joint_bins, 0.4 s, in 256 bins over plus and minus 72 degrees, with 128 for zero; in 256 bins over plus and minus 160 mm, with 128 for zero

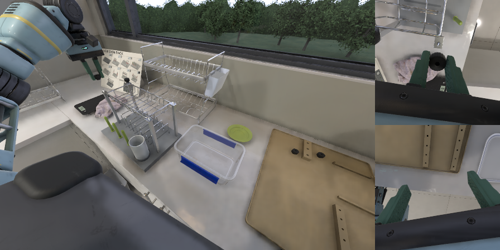R joints 122 79 -72 123 107 -111 36, 354 -381 1107, 0 0 -100, 20 -98 0, 90. L joints 133 66 -85 57 84 -114 -116, 477 624 1142, 0 0 -100, -96 27 0, 25. Torso joints 438. Base. Head 26 43. Camera 171 37 1355, 65 33 -68, 45 -90 0

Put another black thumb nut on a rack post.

128 128 128 128 128 128 128 207 125 130 128 131 129 131 128 1 128 128 128 128 128 128
